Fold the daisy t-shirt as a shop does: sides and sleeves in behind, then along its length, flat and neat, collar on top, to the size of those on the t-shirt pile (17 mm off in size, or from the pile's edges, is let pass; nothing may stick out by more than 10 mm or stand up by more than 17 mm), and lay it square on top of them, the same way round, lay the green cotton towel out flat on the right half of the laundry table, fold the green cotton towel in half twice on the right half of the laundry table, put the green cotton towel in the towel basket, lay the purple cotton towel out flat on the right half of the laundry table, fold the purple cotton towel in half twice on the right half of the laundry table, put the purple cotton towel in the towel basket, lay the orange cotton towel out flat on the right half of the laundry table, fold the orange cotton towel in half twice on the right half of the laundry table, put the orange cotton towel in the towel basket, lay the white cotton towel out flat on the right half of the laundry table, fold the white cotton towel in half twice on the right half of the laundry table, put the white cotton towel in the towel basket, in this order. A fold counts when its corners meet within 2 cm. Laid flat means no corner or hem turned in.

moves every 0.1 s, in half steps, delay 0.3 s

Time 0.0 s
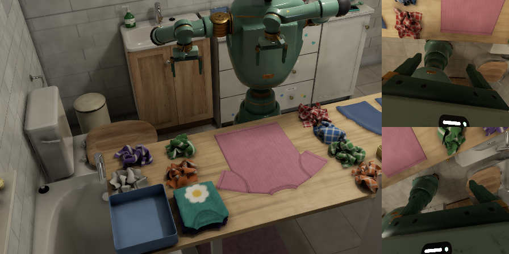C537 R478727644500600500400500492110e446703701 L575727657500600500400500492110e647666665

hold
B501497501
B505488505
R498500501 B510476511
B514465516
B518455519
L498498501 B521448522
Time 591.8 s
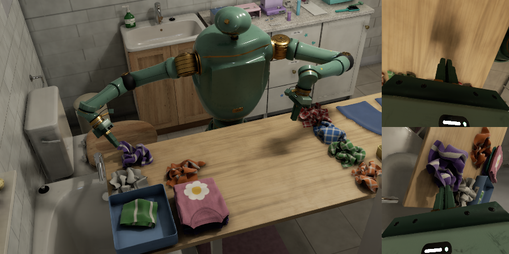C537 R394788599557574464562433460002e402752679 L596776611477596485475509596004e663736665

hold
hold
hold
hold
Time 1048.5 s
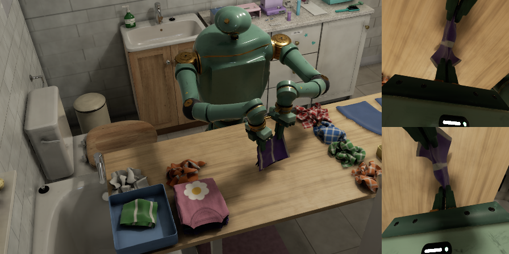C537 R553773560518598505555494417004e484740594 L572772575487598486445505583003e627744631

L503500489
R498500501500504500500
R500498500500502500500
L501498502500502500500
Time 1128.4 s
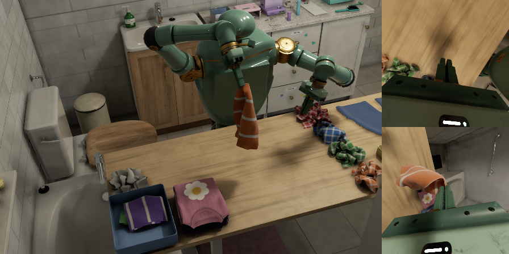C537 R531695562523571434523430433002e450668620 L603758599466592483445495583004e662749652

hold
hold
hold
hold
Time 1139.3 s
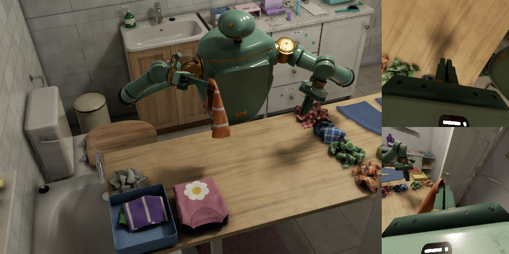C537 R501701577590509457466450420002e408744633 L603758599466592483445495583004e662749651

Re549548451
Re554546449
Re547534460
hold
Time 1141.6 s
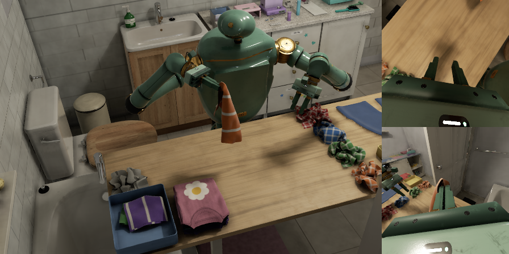C537 R512700569576524439441484420002e420740611 L593752594458585468437498578034e658751647

R524494483528520496500 L474490489490492509500e479520485
R525496485528522494500 L474488489490492509500
R523494487525524493500 L476488490491494507500
R522494490523524492500 L479490491491494507500
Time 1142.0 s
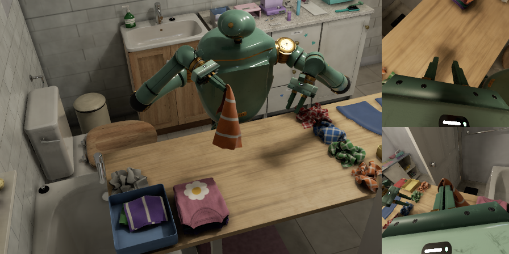C537 R517699565567535434429503430002e428731602 L587749592456581461433500575034e655753644

R520494488522526490500 L479492491491494507500
R520496488520528488500 L479494491491494507500
R520496488519528486500 L479492491491494507500
R521498488519528486500 L479492491492494508500
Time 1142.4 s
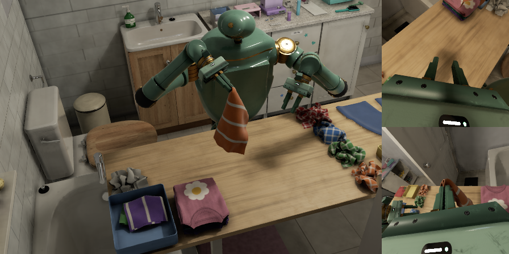C537 R522698562557545431419519445002e436722596 L582747589453575453429500571034e652756642

R521498488520526488500 L478492489492494508500
R520498488520526488500 L478494489493494506500e478518488
R518498489520528488500 L477494492493494506500e476518488
R518498489520528488500 L477492492491494507500
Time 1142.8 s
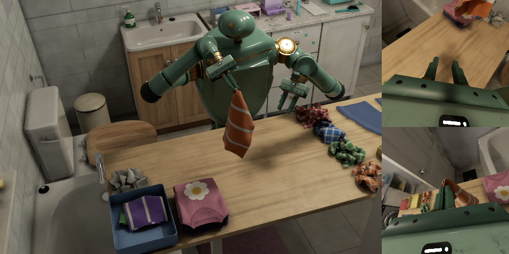C537 R527698559547550427412534467002e443714593 L578746587452570447426500568034e649759640

R516496489520526488500 L479492491491494507500
R514496492520526488500 L479492491491494507500
R516496491520528488500 L479492491491494507500
R518496491520528488500 L481492491491494507500
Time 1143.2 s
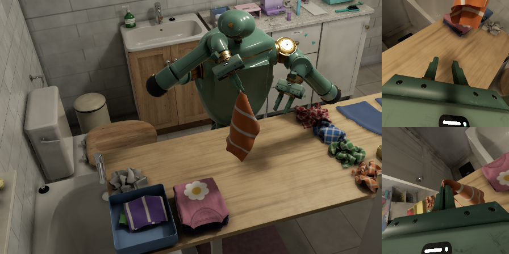C537 R531698556536558427411544491002e450706591 L573744585451565441423500564034e644762638

R520498490520528488500 L481494491493494506500
R518498491518526489500 L479496493493494506500
R515498494514520490500 L482496495493494506500
R510498497509514493500 L489498497
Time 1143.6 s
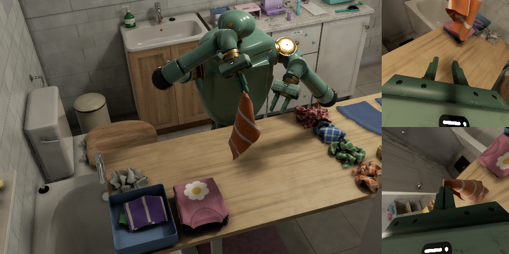C537 R535697554527566430416552516002e457698592 L569743583451559436420500561034e640765636

R504498501505508496500 L494498500e487510497
L498498501498500501500e492508500
hold
hold
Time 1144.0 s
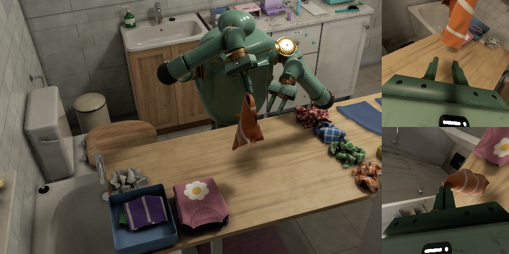C537 R538697552521571433422554532002e462693592 L566742582451555432419500558034e636767635

hold
hold
hold
hold
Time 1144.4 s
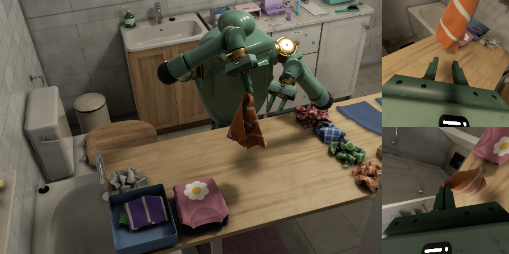C537 R538697552521571433423554533002e463693592 L565742582451554432419500558034e635768635

hold
hold
hold
hold
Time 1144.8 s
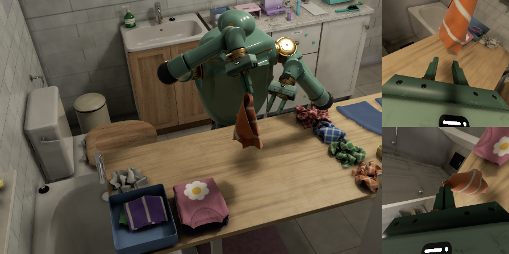C537 R538697552521571433423554533002e463693592 L565742582451554432419500558034e635768635

hold
hold
hold
hold
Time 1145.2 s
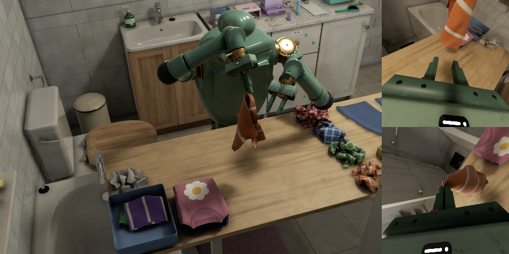C537 R538697552521571433423554533002e463693592 L565742582451554432419500558034e635768635

hold
hold
hold
hold
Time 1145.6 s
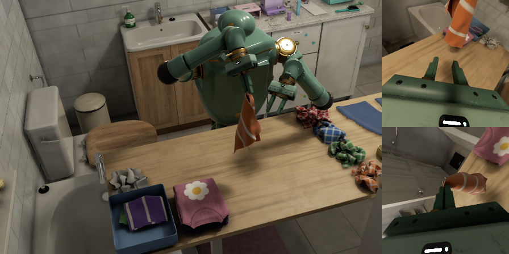C537 R538697552521571433423554533002e463693592 L565742582451554432419500558034e635768635

hold
hold
hold
hold
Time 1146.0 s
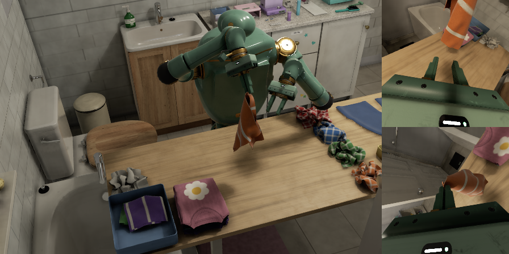C537 R538697552521571433423554533002e463693592 L565742582451554432419500558034e635768635

hold
hold
hold
hold
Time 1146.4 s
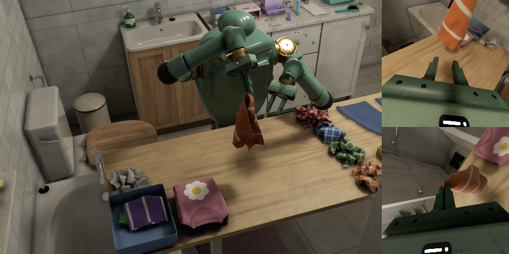C537 R538697552521571433423554533002e463693592 L565742582451554432419500558034e635768635

hold
hold
hold
hold
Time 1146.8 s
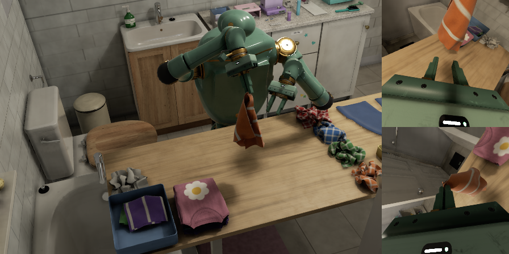C537 R538697552521571433423554533002e463693592 L565742582451554432419500558034e635768635

hold
hold
hold
hold
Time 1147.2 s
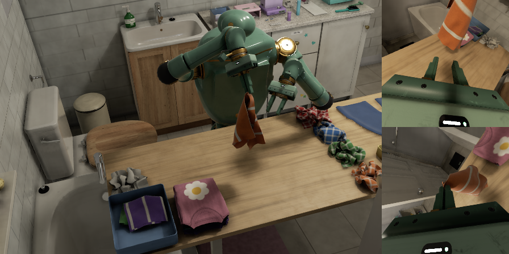C537 R538697552521571433423554533002e463693592 L565742582451554432419500558034e635768635

hold
hold
hold
hold
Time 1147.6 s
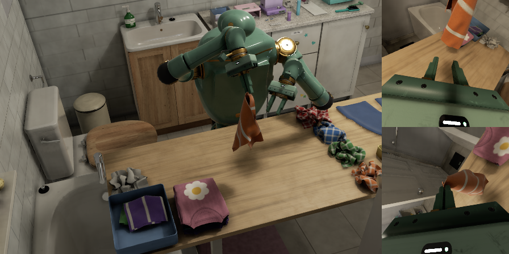C537 R538697552521571433423554533002e463693592 L565742582451554432419500558034e635768635

hold
hold
hold
hold
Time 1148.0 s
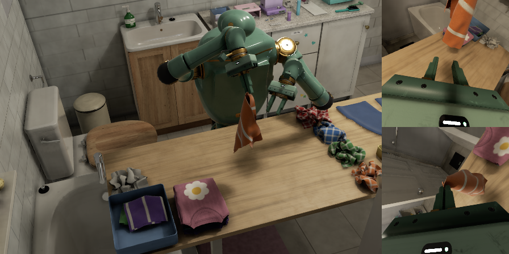C537 R538697552521571433423554533002e463693592 L565742582451554432419500558034e635768635

hold
hold
hold
hold
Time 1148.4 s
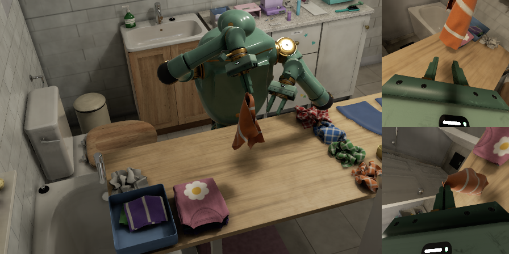C537 R538697552521571433423554533002e463693592 L565742582451554432419500558034e635768635

hold
hold
hold
hold
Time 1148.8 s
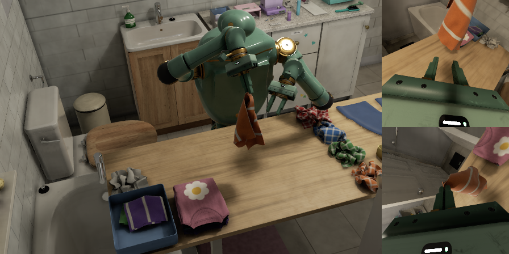C537 R538697552521571433423554533002e463693592 L565742582451554432419500558034e635768635

hold
hold
hold
hold
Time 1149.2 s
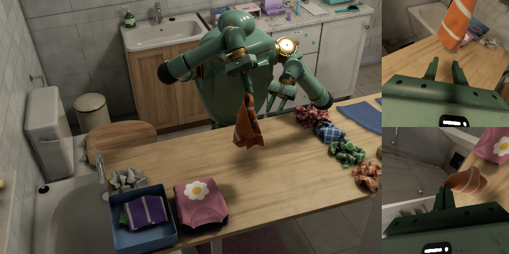C537 R538697552521571433423554533002e463693592 L565742582451554432419500558034e635768635

hold
hold
hold
hold
